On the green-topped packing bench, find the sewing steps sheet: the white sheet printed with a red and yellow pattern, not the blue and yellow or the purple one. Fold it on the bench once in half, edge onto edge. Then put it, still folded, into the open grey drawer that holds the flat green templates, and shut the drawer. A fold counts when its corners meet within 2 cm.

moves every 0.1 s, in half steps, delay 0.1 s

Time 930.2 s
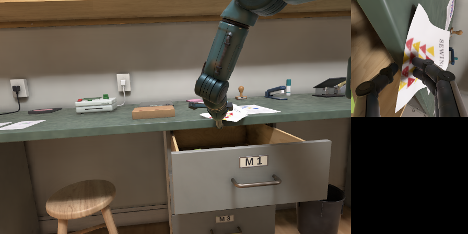C510 R533538434527550582516413548018t500478624i510510624m490510624e542462367

hold
Rt500512500
hold
hold
hold
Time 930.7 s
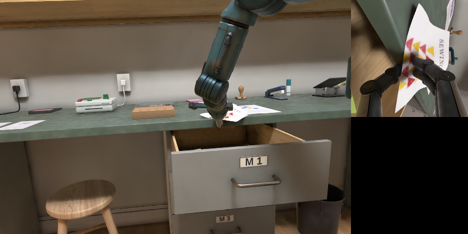C510 R533538434527550582516413548007t500488623i510510624m490510624e542462367

Rt500504499
Rt500505498
R501502501t500507497
Rt500507497
Rt500507497
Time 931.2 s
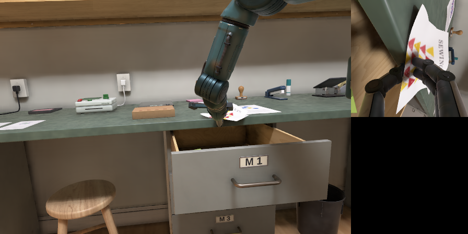C510 R533538434527550582516414548004t500492622i510510624m490510624e542462367

hold
Rt500506497
Rt500505497
Rt500504497
